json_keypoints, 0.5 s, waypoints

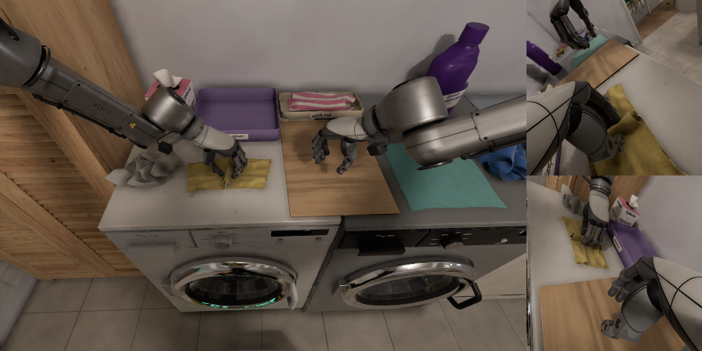R 560 -162 102, 0 -1 -100, 70 71 0, 39, tips 14 23 134, 25 79 135, 6 78 136, -11 79 131. L 606 103 15, 0 -2 -100, 0 100 -2, 20, tips 17 -37 131, 24 -72 134, 7 -76 134, -11 -76 131. Base. Head 0 49. Camera 134 -1 547, 66 0 -76, 0 -100 0
{"right": {"points": [560.2, -161.2, 222.0, 539.4, -182.9, 102.1, 581.2, -140.8, 101.9], "thumb": [14.0, 23.0, 134.2], "index": [25.0, 78.7, 135.4], "middle": [6.4, 78.5, 135.6], "ring": [-11.1, 79.0, 131.3]}, "left": {"points": [606.7, 106.3, 134.7, 606.5, 123.3, 14.3, 606.5, 83.3, 15.3], "thumb": [16.7, -37.4, 130.9], "index": [24.1, -71.7, 133.8], "middle": [6.6, -75.5, 134.0], "ring": [-11.1, -75.7, 131.3]}, "base": [0.0, 0.0, 0.000], "head": [0.000, 0.851]}

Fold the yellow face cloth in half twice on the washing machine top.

{"right": {"points": [558.9, -161.0, 222.5, 538.2, -182.6, 102.5, 579.9, -140.6, 102.4], "thumb": [14.4, 23.1, 134.3], "index": [25.0, 78.9, 135.4], "middle": [6.4, 78.3, 135.6], "ring": [-11.1, 78.9, 131.3]}, "left": {"points": [606.2, 105.4, 131.3, 605.9, 111.4, 11.0, 606.0, 89.7, 11.8], "thumb": [16.8, -47.4, 129.4], "index": [24.1, -63.3, 133.1], "middle": [6.6, -68.2, 133.7], "ring": [-11.0, -67.3, 131.4]}, "base": [0.1, -0.1, 0.000]}
